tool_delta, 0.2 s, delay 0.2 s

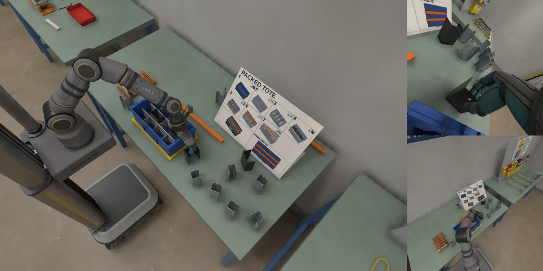R -55 951 523, 0 100 0, 51 0 -86, 20, tips 12 23 105, 18 55 105, 3 56 106. Base. Camera 1031, 0 85 52, 100 0 0

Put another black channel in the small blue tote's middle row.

R500500501500500500489t500506500i500496500m500494500 B500500500
